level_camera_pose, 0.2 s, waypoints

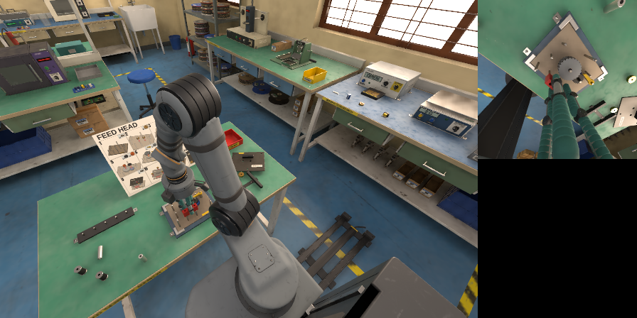R -194 675 382, 0 100 1, -59 -1 81, 23. Base. Camera 762, 0 72 69, 100 0 0
R452669346500600501441499581023 B500500500

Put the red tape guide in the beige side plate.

R452669345500600500442500581015
